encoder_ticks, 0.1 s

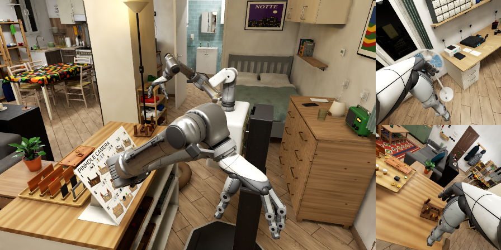R joints 76 71 -30 111 -102 102 -129, 546 -237 327, 0 0 -100, 100 0 0, 104, tips 9 -10 133, 25 112 135, 7 113 135, -11 113 131. L joints 74 77 72 96 -100 -87 19, -110 692 410, -4 26 -96, 100 -6 -6, 104, tips 9 10 133, 25 -112 135, 6 -113 135, -11 -113 131. Torso joints 697. Base. Camera -111 1076 808, 29 -86 -42, -94 -33 0
2907,2851,1702,3310,883,3209,582,104,9,-10,133,25,112,135,7,113,135,-11,113,131,2884,2920,2869,3135,908,1064,2264,104,9,10,133,25,-112,135,6,-113,135,-11,-113,131,697,0,0,2048

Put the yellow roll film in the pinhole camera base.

2907,2851,1701,3310,882,3209,582,104,9,-10,133,25,112,135,7,113,135,-11,113,131,2874,2928,2963,3101,817,1077,2264,104,9,10,133,25,-112,135,6,-113,135,-11,-113,131,697,0,0,2048
